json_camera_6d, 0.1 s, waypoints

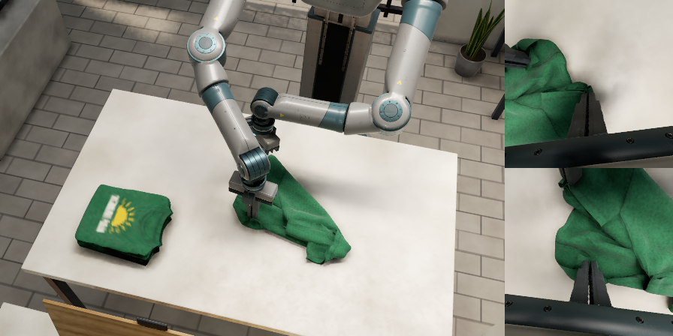R 2 133 1564, -1 55 83, 93 31 -20, 4. L 11 -2 1650, -10 69 72, -56 -63 53, 2. Base. Camera 1405, 0 -55 -84
{"right": {"position": [0.002, 0.133, 1.564], "rotation": [0.370, -0.774, 0.514, 0.929, 0.312, -0.199], "gripper": 0.004}, "left": {"position": [0.011, -0.002, 1.650], "rotation": [-0.824, 0.349, -0.446, -0.558, -0.634, 0.535], "gripper": 0.002}, "base": [0.000, 0.000, 0.000]}

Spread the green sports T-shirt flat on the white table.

{"right": {"position": [-0.001, 0.132, 1.551], "rotation": [0.370, -0.772, 0.516, 0.929, 0.312, -0.200], "gripper": 0.002}, "left": {"position": [0.018, -0.015, 1.641], "rotation": [-0.824, 0.349, -0.446, -0.558, -0.634, 0.536], "gripper": 0.004}, "base": [0.000, 0.000, 0.000]}
